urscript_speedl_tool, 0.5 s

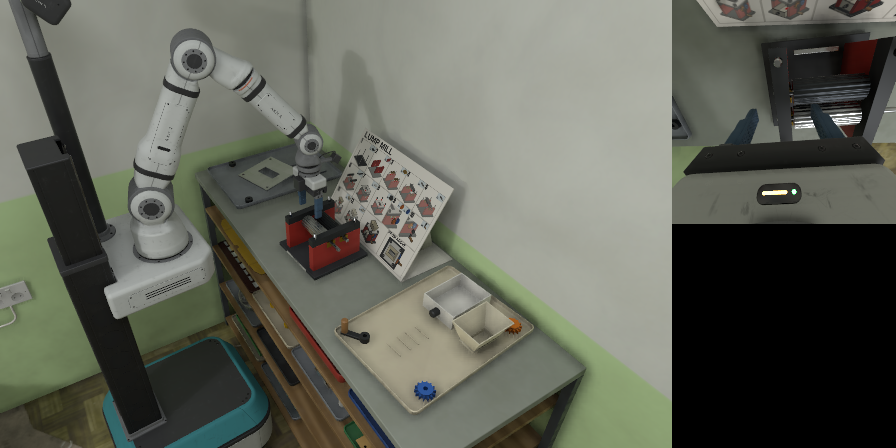R -78 892 1283, -1 100 0, 57 0 -82, 76. Base. Camera 1018, 0 60 80, 100 0 0

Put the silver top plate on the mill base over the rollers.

speedl(in_tool([0.050, -0.167, -0.060, 0.00, 0.01, -0.40]), a=5)
rq_move(79)
set_base([0.000, 0.000, 0.000])
